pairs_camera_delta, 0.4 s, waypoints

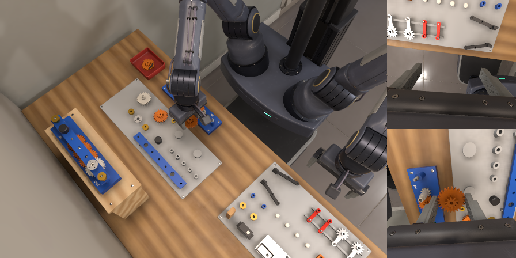R -12 -28 1011, 5 41 91, -74 63 -24, 50. L 360 130 823, 5 40 91, -70 -64 31, 110. Base. Camera 990, -4 -40 -91

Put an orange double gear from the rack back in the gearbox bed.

R: position x=-4 y=-73 z=+26 rotation rx=+0.3 ry=+0.0 rz=+0.0 grip=-3 | L: position x=+0 y=+0 z=+0 rotation rx=-0.1 ry=+0.0 rz=+0.0 | base forward=+0 left=+0 turn_left=+0.0
